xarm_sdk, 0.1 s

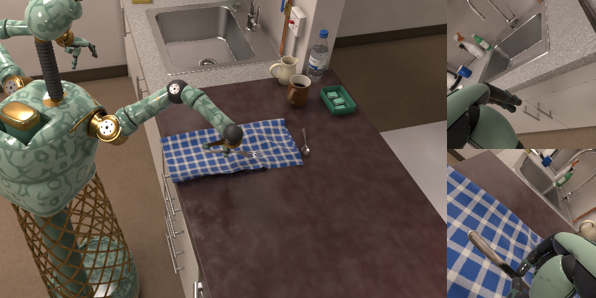R 265 -477 50, -1 0 -100, 89 47 -1, 0, tips 14 29 91, 16 45 92, 6 37 54. L 359 170 102, 0 0 -100, -99 17 0, 81, tips 13 11 103, 18 -89 104, 3 -89 105. Camera -709 -927 1173, 63 30 -72, 48 -88 5
right.set_servo_cartesian([265.2, -477.1, 50.1, -179.6, 0.0, 117.7])
right.set_gripper_position(0)
right.move_thumb(14.1, 29.4, 90.9)
right.move_index(15.6, 45.2, 92.1)
right.move_middle(5.6, 37.4, 53.7)
left.set_servo_cartesian([359.5, 170.1, 101.9, 180.0, 0.0, -99.9])
left.set_gripper_position(850)
left.move_thumb(12.7, 10.5, 103.2)
left.move_index(18.0, -89.1, 104.2)
left.move_middle(3.3, -89.2, 105.4)

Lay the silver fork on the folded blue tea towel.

right.set_servo_cartesian([279.8, -459.4, 43.6, -179.6, -0.1, 126.2])
right.move_thumb(14.5, 34.4, 88.6)
right.move_index(16.0, 40.4, 89.5)
right.move_middle(5.6, 37.4, 53.9)
left.set_servo_cartesian([359.6, 170.2, 101.9, 180.0, 0.0, -99.9])
left.move_thumb(12.8, 10.7, 102.8)
left.move_index(18.0, -89.0, 103.8)
left.move_middle(3.3, -89.4, 105.3)
